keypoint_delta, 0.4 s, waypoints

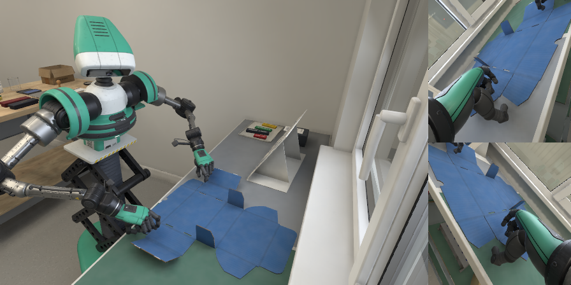R -214 692 700, 21 98 2, 97 -21 10, 36, tips 15 12 112, 15 82 113, 6 43 74, -10 40 66, -21 39 59. L -30 693 1032, 9 98 -19, -43 21 88, 37, tips 15 -12 113, 15 -82 113, 6 -44 74, -10 -41 66, -21 -39 59. Base. Camera 710, 2 44 90, 100 -3 0

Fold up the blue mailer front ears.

R500503501495501500504499501t500500500m500500500r500500500l499500500 L500503500498501505502500497t501501500i499500500m500501500r500501500l500500500 B500500500
